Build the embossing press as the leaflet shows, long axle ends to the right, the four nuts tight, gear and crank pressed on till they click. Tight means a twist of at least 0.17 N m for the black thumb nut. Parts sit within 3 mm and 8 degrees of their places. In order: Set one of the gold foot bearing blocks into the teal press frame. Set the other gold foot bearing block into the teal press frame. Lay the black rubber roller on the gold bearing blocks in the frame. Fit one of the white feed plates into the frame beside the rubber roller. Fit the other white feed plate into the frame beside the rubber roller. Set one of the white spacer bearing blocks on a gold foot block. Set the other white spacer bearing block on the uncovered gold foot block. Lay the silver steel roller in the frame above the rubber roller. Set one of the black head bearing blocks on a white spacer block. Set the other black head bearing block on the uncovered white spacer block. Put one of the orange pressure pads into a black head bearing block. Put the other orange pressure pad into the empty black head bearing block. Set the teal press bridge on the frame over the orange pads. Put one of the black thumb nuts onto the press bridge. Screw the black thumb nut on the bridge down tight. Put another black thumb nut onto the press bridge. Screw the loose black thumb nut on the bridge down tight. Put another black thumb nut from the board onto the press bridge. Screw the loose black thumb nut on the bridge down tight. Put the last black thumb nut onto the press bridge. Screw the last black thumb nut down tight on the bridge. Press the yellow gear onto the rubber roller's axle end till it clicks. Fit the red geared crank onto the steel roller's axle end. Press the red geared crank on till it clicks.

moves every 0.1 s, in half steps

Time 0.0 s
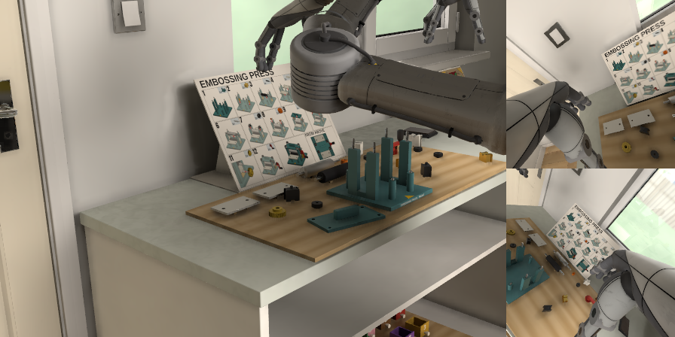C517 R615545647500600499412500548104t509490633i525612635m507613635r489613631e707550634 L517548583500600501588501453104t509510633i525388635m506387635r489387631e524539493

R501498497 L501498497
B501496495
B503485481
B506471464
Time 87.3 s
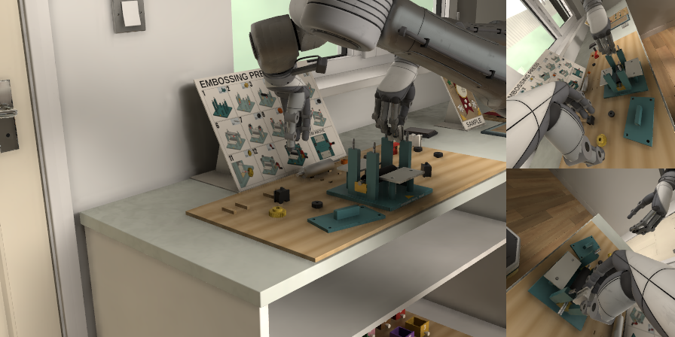C517 R578593623502598520433516428015t516535634i525566635m506565635r489561631e672550667 L516582568502600501474501404062t512488634i525410636m507410635r488410631e529513462

R503500501t497512496
R504504502497500499500t497512497
R507506505491498505500t497511497
R510506508485494514500t497511497
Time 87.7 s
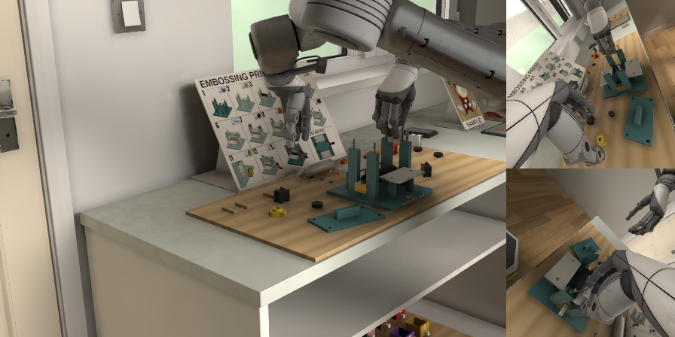C517 R578594623499599515433511426015t516535634i525566635m506565635r489561631e674551668 L516582568502600501474501404062t512488634i525410636m507410635r488410631e529513462

R510506508483488515500t497512496
R508508507485482514500t497512496
R506516506489484509500t497512496
R505524504494492506500t496512497m500497499
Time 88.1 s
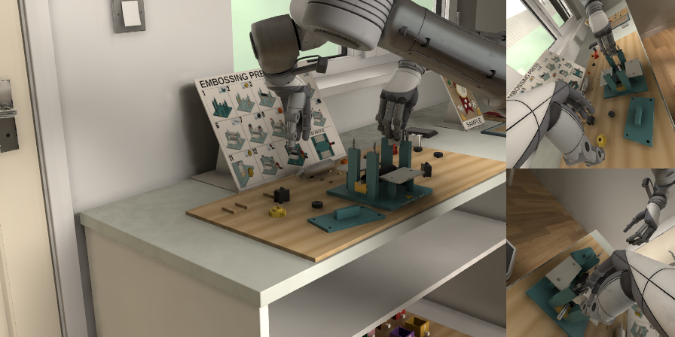C517 R579596624490599505441498420015t516535634i525566635m506565635r489561631e680558669 L517582568502600501474501404062t512488634i525410636m507410635r488410631e529513462

R502530503498500497500t496511497
R499534503504508486500t496511497i499492497
R497534499507514480500t496511497
R497534499507516477500t496511496
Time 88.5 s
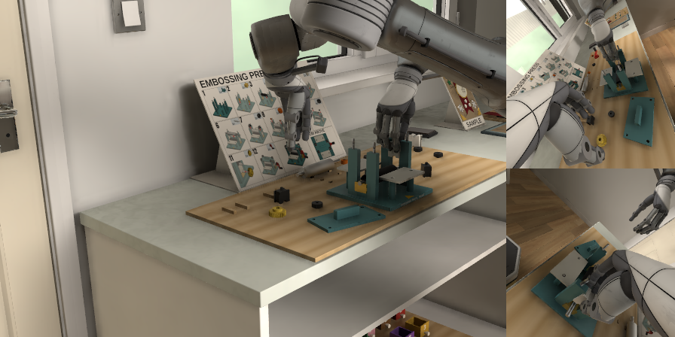C517 R579604624501600507435506424015t516535634i525566635m506565635r489561631e677560668 L516582568502600501474501404062t512488634i525410636m507410635r488410631e529513462

R498528501505512481500t496511496
R499520503505506488500t496511497
R502514503502502496500t496511497i499493498
R504512502498500501500t496511497
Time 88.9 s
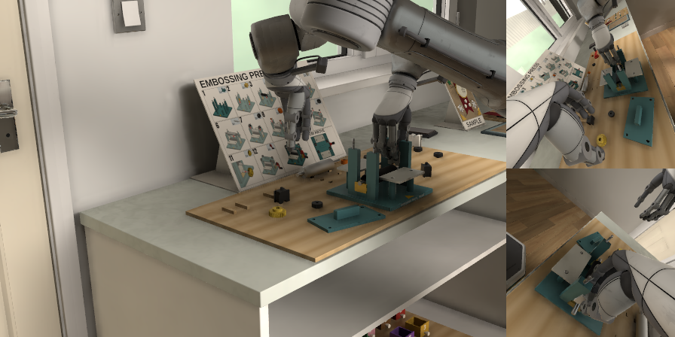C517 R579608624508599508433512427015t516535634i525566635m506565635r489562631e673560668 L516582568502600501474501404062t512488634i525410636m507410635r488410631e529513462

R505512504492500507500t496512496
R506510506486500513500t496512496
R506508506488500512500t495511496r500498499e528518504
R505508504492500507500t495511496
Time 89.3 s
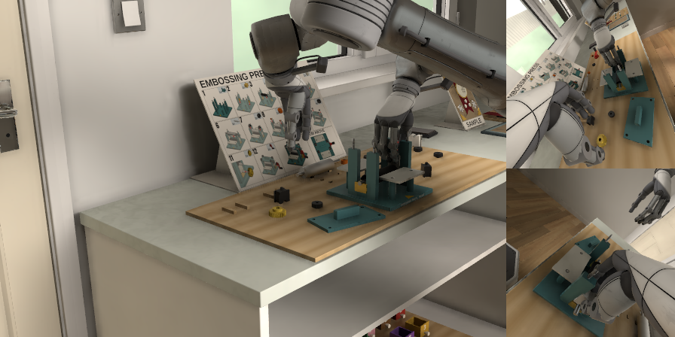C517 R579610624501600501432501426015t516535634i525566635m506566636r489562631e678564668 L517582568502600501474501404062t512488634i525410636m507410635r488410631e529513462

R504508502t495510497m500495498r500497499
Rt495511497r500498499
Rt495511497
Rt495511497
Rt495510497
Rt497505498i500496499m500498499r500499500
Rt500500499i500499500m500499500r500499500
Rt500499500i500501500m500501500r500501500
R503500501
Rt500499501i500501500m500501500r500501500
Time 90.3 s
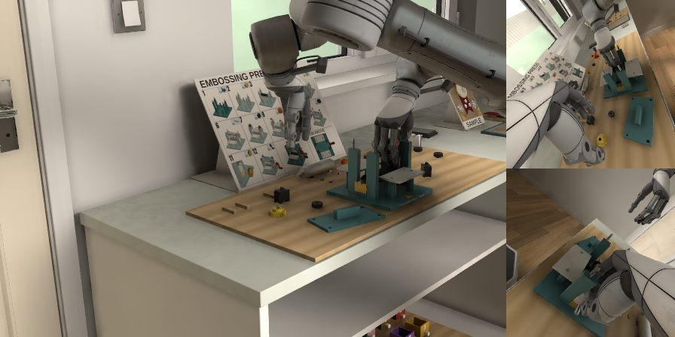C517 R579611625501600500432501426018t516534634i525568635m507567636r489563631e678564668 L516582568502600501474501404062t512488634i525410636m507410635r488410631e529513462

Rt500499500i500501500m500501500r500502500
Rt499495500i500505500m500506500r500505500
Ri500506500m500508500r500509500
Rt499496500i500504500m500508500r500509500
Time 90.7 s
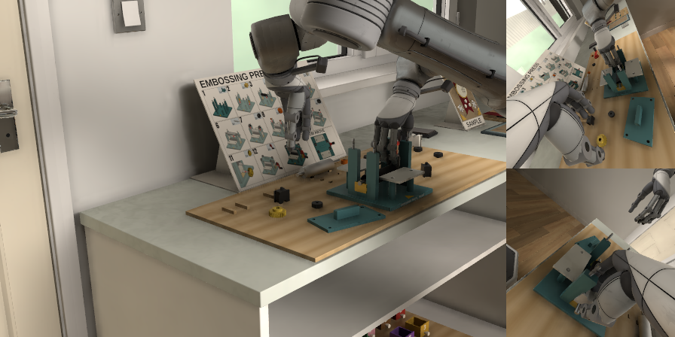C517 R579611625501600500432501426028t515529634i525573635m507573635r489570631e678564668 L517582568502600501474501404062t512488634i525410636m507410635r488410631e529513462

Rm500506500
Rt500499500
hold
R502490499
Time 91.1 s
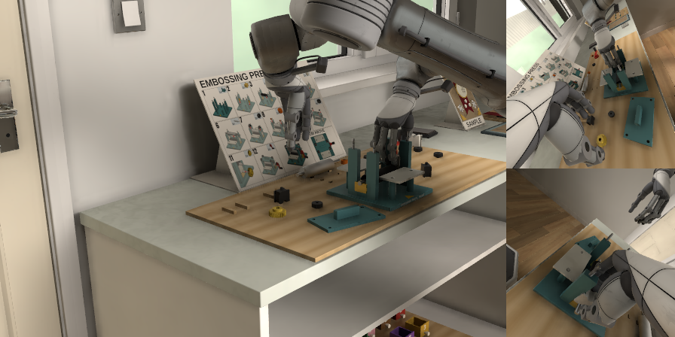C517 R579611625501600500432501426031t515528634i525574635m507577635r489574631e678564668 L517582568502600501474501404062t512488634i525410636m507410635r488410631e529513462

R502472499m500499500
R502444499502500499500m500497500
R503418498503498498500
R504408500503502498500m500498500
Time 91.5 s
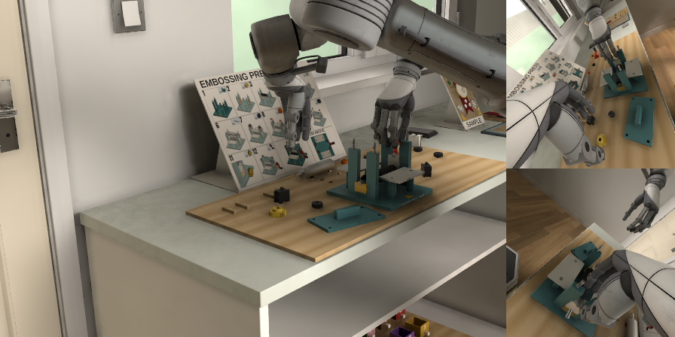C517 R579598625502600502433502426030t515528634i525574635m507575635r489574631e677558669 L517582568502600501474501404062t512488634i525410636m507410635r488410631e529513462

R506414506503508498500
R507436517501518497500t500499500i500501500r500501500e509458499
R512464528499530498500m500501500e524472502
R516484535500536500500e534484503
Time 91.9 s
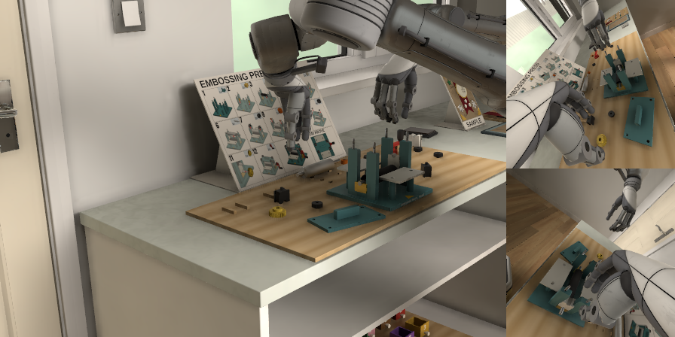C517 R580586628503600502423504436031t515528634i525574635m507574635r489575631e680549669 L516582568502600501474501404062t512488634i525410636m507410635r488410631e529513462

R519494537500536500500e541490504
R519498537500536500500e543490503
R520498539501536502500e540494502
R519500537501536502500
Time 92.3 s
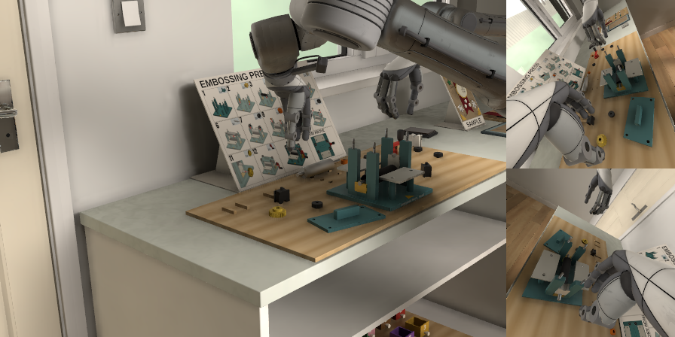C517 R584586638503600501407503463032t515527634i525575635m507575635r489575631e690547669 L517582568502600501474501404062t512488634i525410636m507410635r488410631e529513462

R518500538500538500500
R516498539500536500500
R515498538501536502500
R517500537501536502500
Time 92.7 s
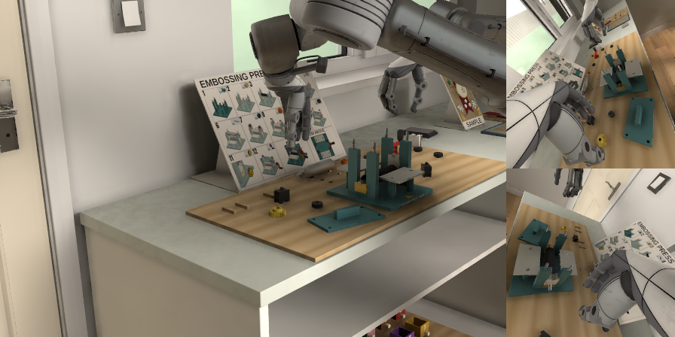C517 R588586646503600500401503490032t515527634i525575635m507575635r489575631e697546669 L517582568502600501474501404062t512488634i525410636m507410635r488410631e529513462

R517502537500536500500
R517502537500536500500
R519500537503536501500
R519498537503536501500
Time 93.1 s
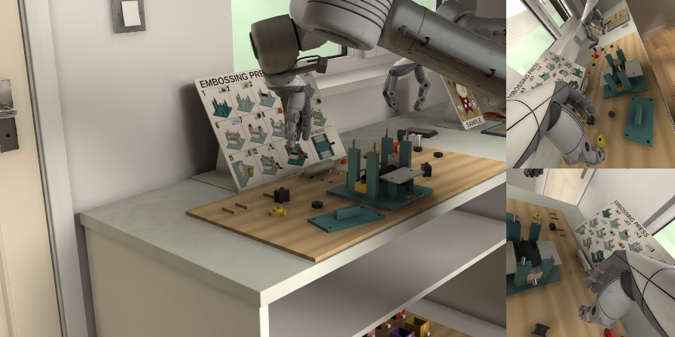C517 R591586655503600499402503518032t515527634i525575635m507575635r489575631e702546669 L517582568502600501474501404062t512488634i525410636m507410635r488410631e529513462

R519496540500538500500
R518496538500538500500
R518496538502536499500
R517498537503536501500
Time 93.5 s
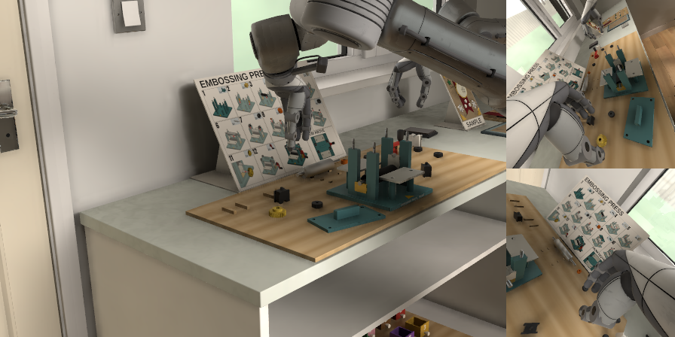C517 R594586663502600498409503542032t515527634i525575635m507575635r489575631e705546668 L517582568502600501474501404062t512488634i525410636m507410635r488410631e529513462

R515500538501536502500e502496499
R515500538500536500500
R518500538502536499500
R517502537502536499500
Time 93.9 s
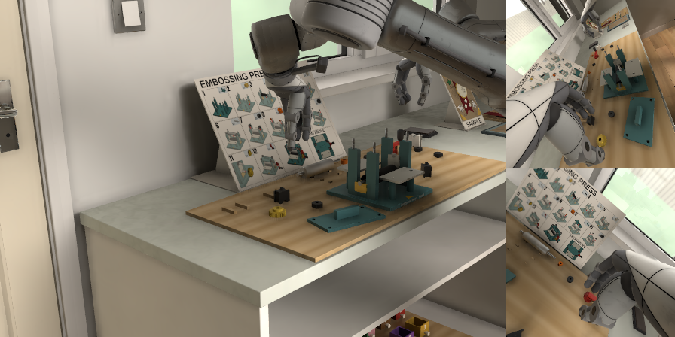C517 R598586672501600498424502565032t515527634i525575635m507575635r489575631e706545668 L517582568502600501474501404062t512488634i525410636m507410635r488410631e529513462

R516502535502536499500
R516502535503536501500
R518506536503536501500
R520510535500538500500
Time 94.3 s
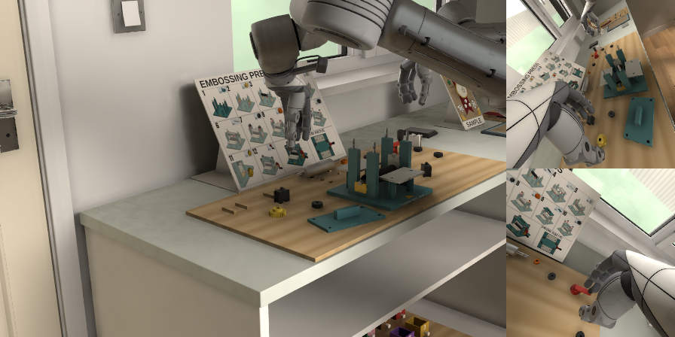C517 R602588681500600498448502585032t515527634i525575635m507575635r489575631e705546668 L517582568502600501474501404062t512488634i525410636m507410635r488410631e529513462

R518512536500538500500
R516514535502536499500
R516514535502536499500
R516516535502536499500e480504502
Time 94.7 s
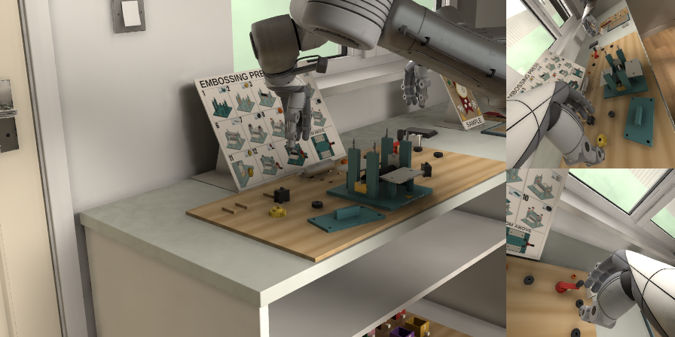C517 R605590688500600498471502596032t515527634i525575635m507575635r489575631e703548669 L517582568502600501474501404062t512488634i525410636m507410635r488410631e529513462

R516518532502536499500
R518518531502536499500
R516522532502536499500
R515524533502536499500
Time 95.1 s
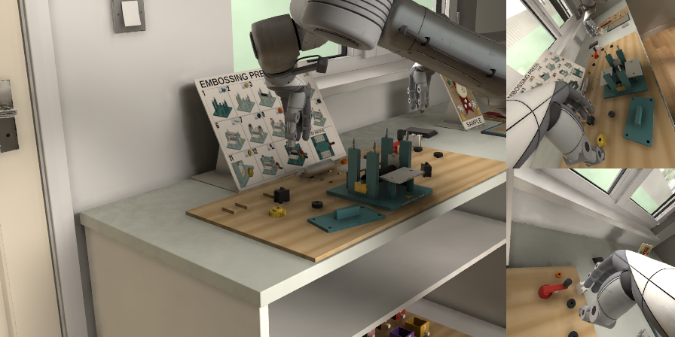C517 R609596697500600499502501600032t515527634i525575635m507575635r489575631e699549669 L517582568502600501474501404062t512488634i525410636m507410635r488410631e529513462

R516526535500538500500
R516526535500538500500
R516528535502536499500
R515530533502536499500
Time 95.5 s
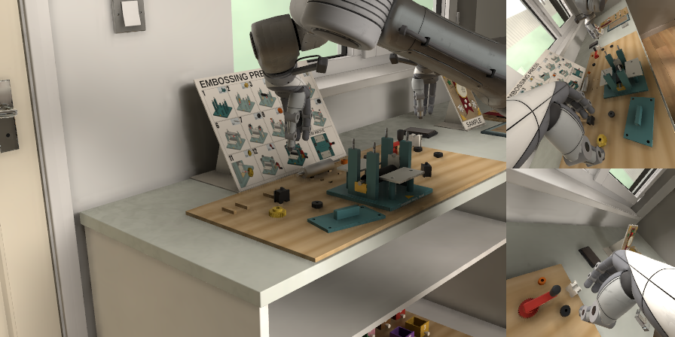C517 R612602705500600498530502596032t515527634i525575635m507575635r489575631e694553670 L517582568502600501474501404062t512488634i525410636m507410635r488410631e529513462

R515534530503536501500
R513536530502536499500e470518501
R513536530502536499500e466516501
R511532526502532499500e467502499 Le497502506
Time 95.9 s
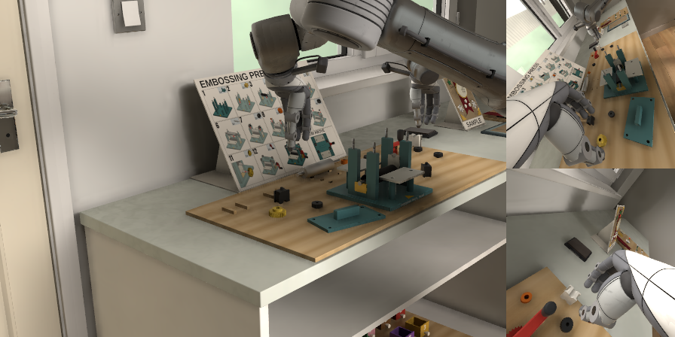C517 R615611711499600499555501584032t515527634i525575635m507575635r489575631e689557670 L517582568502600501474501404062t512488634i525410636m507410635r488410631e529513462

R509526520502526499500e474496499
R507514512503518501500
hold
R502498499500502500500
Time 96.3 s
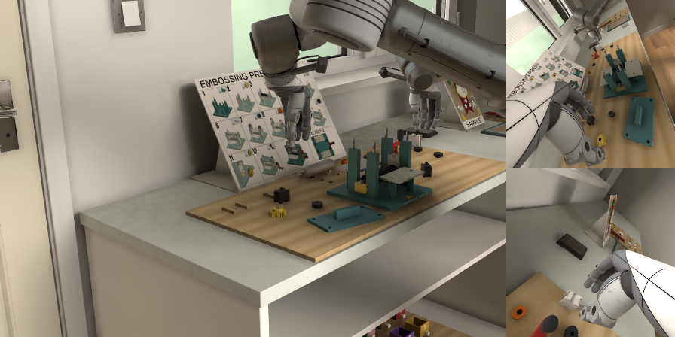C517 R616614714499600500563500577032t515527634i525575635m507575635r489575631e686557669 L517582568502600501474501404062t512488634i525410636m507410635r488410631e529513462

hold
hold
hold
R494510506
R487522510
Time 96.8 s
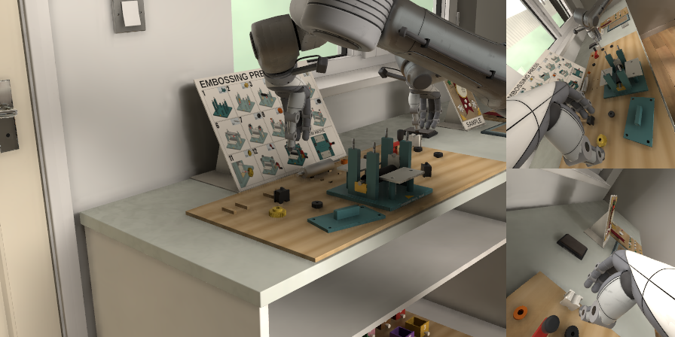C517 R615614714500600500563500577032t515527634i525575635m507575635r489575631e684557669 L517582568502600501474501404062t512488634i525410636m507410635r488410631e529513462

R487528510
R492526507
R498524501
R502522499
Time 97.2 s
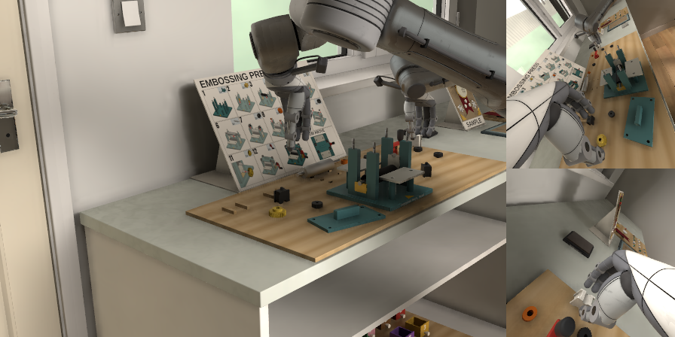C517 R613621716500600500563500577032t515527634i525575635m507575635r489575631e682561669 L517582568502600501474501404062t512488634i525410636m507410635r488410631e529513462

R502512499
hold
hold
Rt500502500i500496500m500497500r500496500
Rt501506500i500493500m500493500r500493500
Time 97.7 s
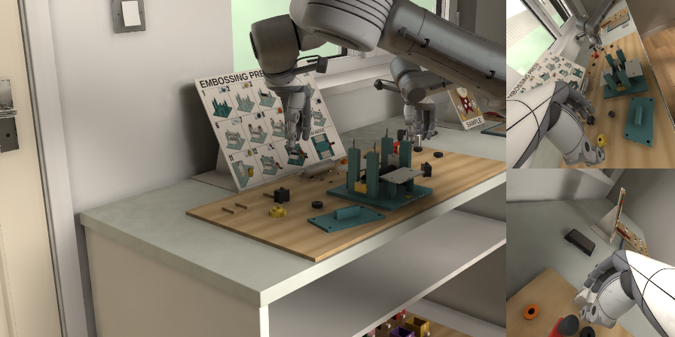C517 R613622716500600500563500577031t515527634i525574635m507575635r489575631e681562669 L517582568502600501474501404062t512488634i525410636m507410635r488410631e529513462

Rt501509500i500490500m500490500r500490500
Rt502510501i500494500m500490500r500495500
Rt500502500i500494500m500495500r500495500
Ri499498499m500500499r500495500
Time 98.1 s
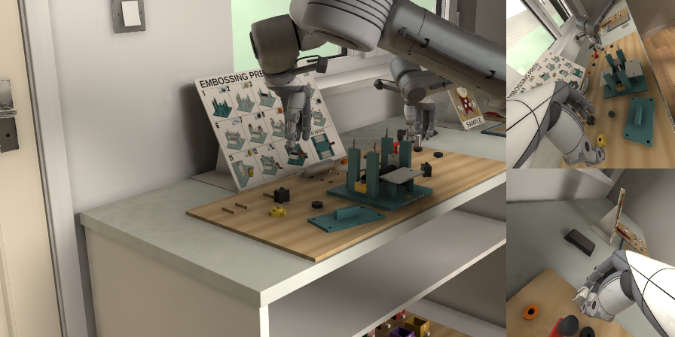C517 R613622716500600500563500577016t516534635i525566636m507566636r489566631e682562669 L517582568502600501474501404062t512488634i525410636m507410635r488410631e529513462

Rt500506497i499495498m500499498r500495500
Rt501513496i499494498m500498499
Rt501514496i499493498m500497499
R502498499t501513496m500496499r500499500
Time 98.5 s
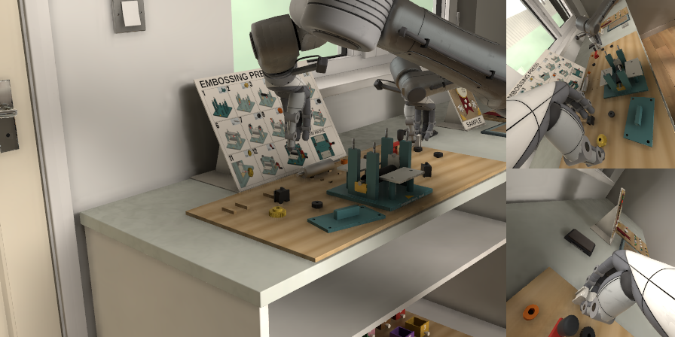C517 R613622716500600500563500577015t516535634i525565636m507567635r489561631e682562669 L517582568502600501474501404062t512488634i525410636m507410635r488410631e529513462

Rt501513496i499491497m499494498r500499500
Rt501512496
Rt501512496r500499500
R502486499500498500500t501512496m500495498
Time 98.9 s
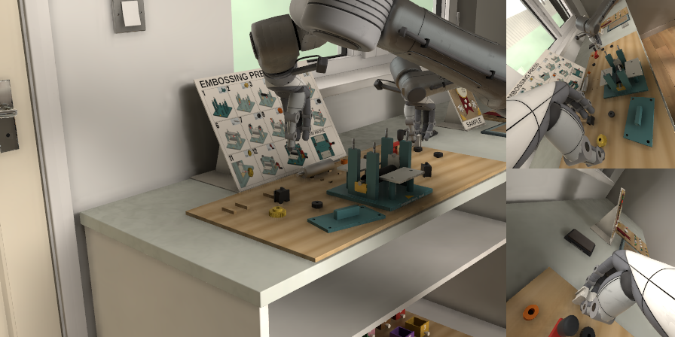C517 R613622716500600500563500577014t516535634i525565635m506566635r489560631e681562669 L517582568502600501474501404062t512488634i525410636m507410635r488410631e529513462

R503466498500496500500t501513496
R503442498501488502500t501513496
R503420501498476501500t501513496e522454501 Le497500506
R502410499497468502500t501513496
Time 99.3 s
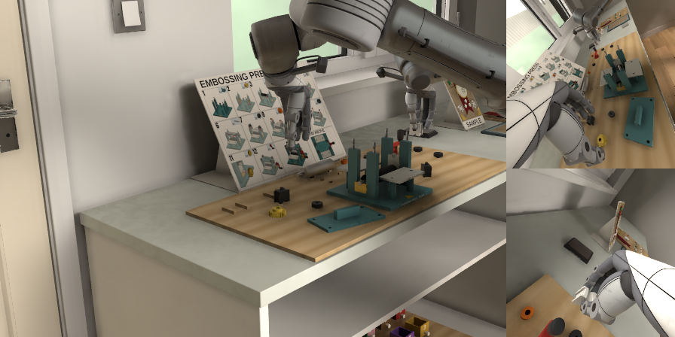C517 R613611717499600500555501583014t516535633i526565635m507566635r489560631e685556669 L517582568502600501474501404062t512488634i525410636m507410635r488410631e529513462

R497410490497464502500t501513496
R493420481497462502500t501513496
R488432475497462502500t501513496
R485444470496462500500t500513496
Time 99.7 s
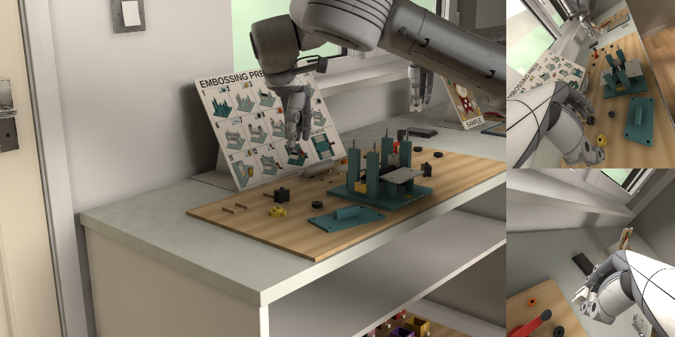C517 R611594713499600497530503595014t516535633i526565635m507566635r489560631e692547669 L517582568502600501474501404062t512488634i525410636m507410635r488410631e529513462

R483452463496462500500t500513496
R482462457497464502500t500513496e512480497
R479470452497464502500t500513496e508484498
R477478449496462500500t500513496e503488498
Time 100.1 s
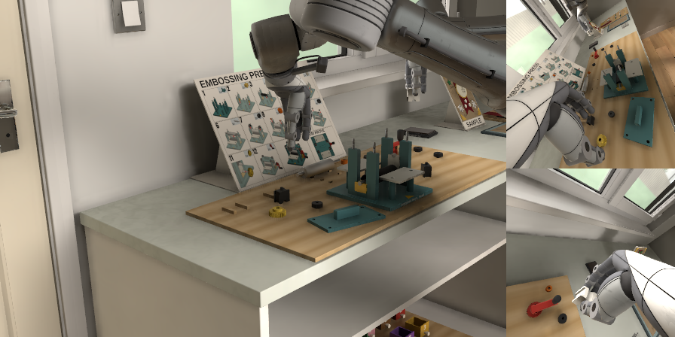C517 R607586705499600495505505600014t516535633i526565635m507566635r489560631e696542669 L517582568502600501474501404062t512488634i525410636m507410635r488410631e529513462

R474482448496462500500t500513496e502494499
R473486446496462500500t500513496e497494499
R472490444496462500500t500513496
R471494443497464499500t500513496
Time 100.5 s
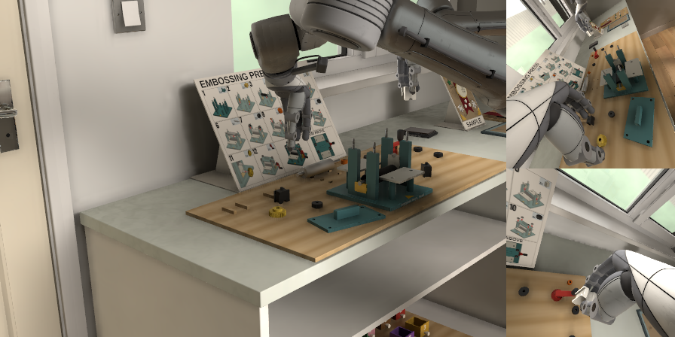C517 R600583692502600492473508596014t516535633i526565635m507566635r489560631e696541668 L517582568502600501474501404062t512488634i525410636m507410635r488410631e529513462

R471496438497464499500t500513496
R471500438496462500500t500513496
R472502440495462499500t500513496
R471502443496462498500t500513496
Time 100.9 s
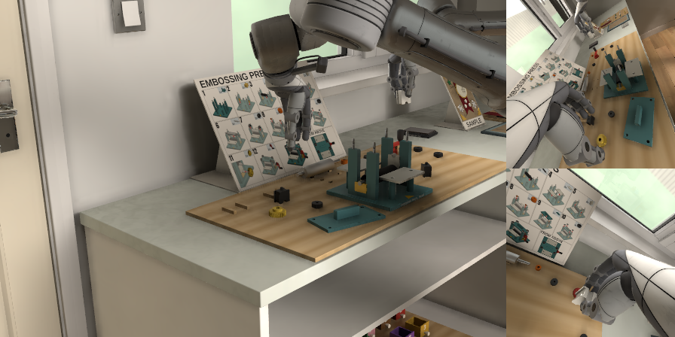C517 R594583681505599491450510586014t516535633i526565635m507566635r489560631e694541668 L517582568502600501474501404062t512488634i525410636m507410635r488410631e529513462

R471502443497462499500t500513497
R473500442497464499500t500513497e481498499
R472498440496464498500t500513496
R471496438496462498500t500513496
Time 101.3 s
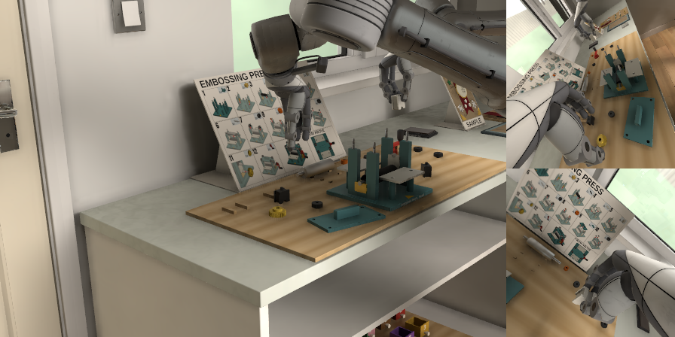C517 R587583666510599492426513566014t516535634i526565635m507566635r489560631e689541668 L517582568502600501474501404062t512488634i525410636m507410635r488410631e529513462

R469496439496462498500t500513496
R469496439496462498500t500513496
R468498438497462499500t500513496
R471498438499464498500t500513496
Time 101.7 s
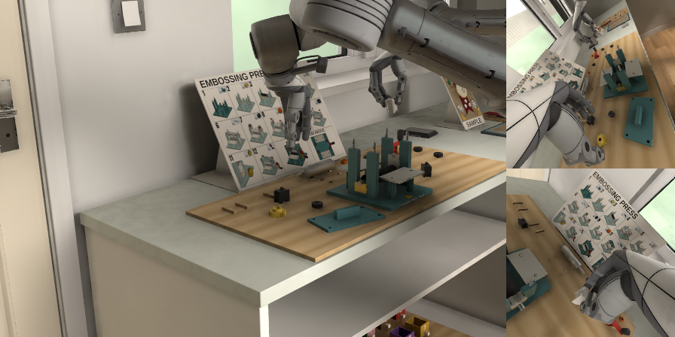C517 R580583654514599493412516544014t516535634i526565635m507566635r489560631e682542668 L517582568502600501474501404062t512488634i525410636m507410635r488410631e529513462

R472498440499464498500t500513496
R472496440498462497500t500513496
R474494439498462497500t500513496
R474496436499462498500t500513496e454498490
